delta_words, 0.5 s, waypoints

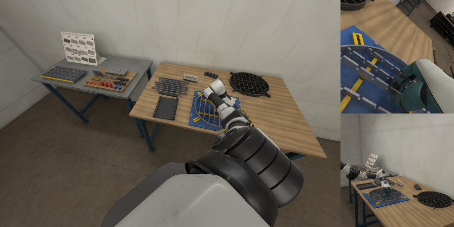R 411 649 557, 6 100 -1, 97 -6 -25, 0, tips 15 39 124, 24 53 125, 6 53 125, -10 42 56, -22 42 51. Base. Head -38 52. Camera 698, 0 79 61, 100 0 0

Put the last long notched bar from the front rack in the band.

R left 1 down 17 tipaway 0t501512496i498493497m499494497r500500500l500500500 B500500500
